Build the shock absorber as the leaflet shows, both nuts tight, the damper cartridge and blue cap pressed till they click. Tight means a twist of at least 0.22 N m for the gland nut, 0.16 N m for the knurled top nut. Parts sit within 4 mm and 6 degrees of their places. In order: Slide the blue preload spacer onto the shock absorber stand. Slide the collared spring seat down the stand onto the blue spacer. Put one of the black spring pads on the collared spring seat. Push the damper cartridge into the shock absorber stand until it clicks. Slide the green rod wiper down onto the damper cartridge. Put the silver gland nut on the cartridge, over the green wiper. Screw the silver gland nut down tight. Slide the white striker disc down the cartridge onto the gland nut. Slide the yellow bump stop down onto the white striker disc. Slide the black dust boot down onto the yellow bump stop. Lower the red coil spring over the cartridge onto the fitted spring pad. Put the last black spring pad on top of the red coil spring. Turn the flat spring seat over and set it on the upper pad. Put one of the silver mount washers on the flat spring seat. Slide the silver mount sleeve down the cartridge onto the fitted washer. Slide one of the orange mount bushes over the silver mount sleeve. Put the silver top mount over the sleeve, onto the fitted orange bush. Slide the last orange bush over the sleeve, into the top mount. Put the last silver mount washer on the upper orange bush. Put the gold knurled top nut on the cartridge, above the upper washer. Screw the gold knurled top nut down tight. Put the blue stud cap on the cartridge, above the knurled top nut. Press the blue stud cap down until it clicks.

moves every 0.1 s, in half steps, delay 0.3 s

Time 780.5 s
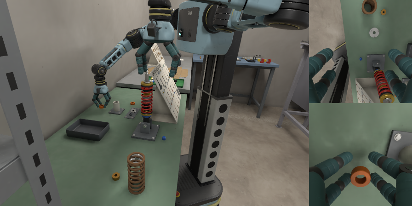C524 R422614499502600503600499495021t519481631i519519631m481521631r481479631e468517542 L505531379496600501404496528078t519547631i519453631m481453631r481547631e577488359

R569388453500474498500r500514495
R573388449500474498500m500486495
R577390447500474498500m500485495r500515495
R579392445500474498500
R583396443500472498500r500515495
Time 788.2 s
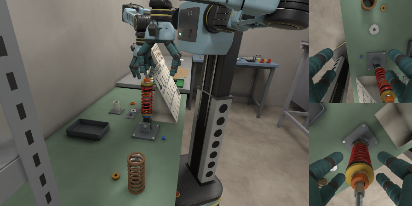C524 R487552453500600503575498566048t519468631i519532631m481532631r481468631e465485522 L506532385496600501405496531077t519547631i519453631m481453631r481547631e576488359

R434444623e512470632 L458580521500550500500t500495500i500508500m500508500r500492500
R436444627e522476634 L460590508500550502500t500498500i500501500m500501500r500497500
R440446631 L462596502500552502500
R442448631 L466598496500552502500t500501500i500498500
R442454633 L470600494500552502500
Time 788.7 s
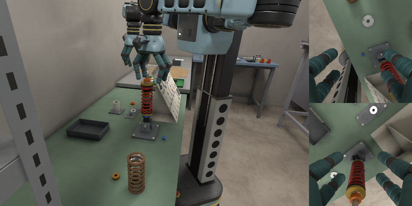C524 R474543474500600502575499566048t519468631i519532631m481532631r481468631e463480545 L500543394497600502418497558062t519539631i519461631m481462631r481539631e567488358

R444458635 L474602492500550502500
R444462637 L478602492500550502500
R446470631 L480604490500550502500
R451480619 L482604490500552502500
R459488598 L484604490500552504500
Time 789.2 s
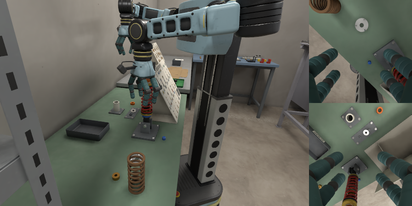C524 R462533499500600502575499566048t519468631i519532631m481532631r481468631e471479571 L493562392498600504443496582064t519540631i519460631m481460631r481539631e559493359

R467492576 L488606490498552504500e466528512
R479496548 L492606490498550504500
L496606490498550502500
L496606490500552502500
L496606492500552502500
